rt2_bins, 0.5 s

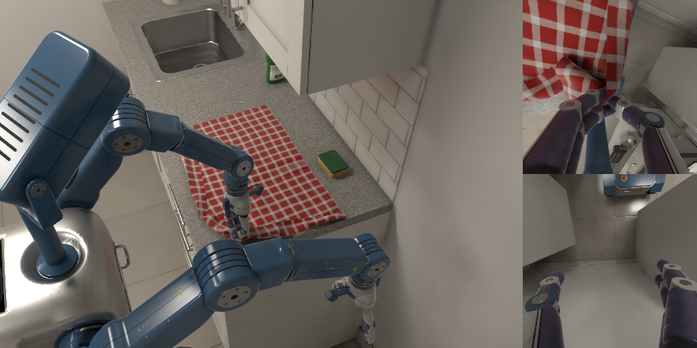R 659 -225 1014, 0 0 -100, 0 100 0, 126, tips 0 -75 146, 12 74 147, -12 74 147. L 494 119 991, -8 -18 -98, 22 -96 16, 0, tips 0 6 146, 12 -6 148, -12 2 144. Camera 253 -686 2095, 25 65 -72, 93 -38 -2

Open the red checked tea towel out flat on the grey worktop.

0 128 128 128 128 128 128 0 128 128 128 128 128 128 128 128 128 127 126 126 129 129 134 255 128 128 128 128 128 128 128 128 128
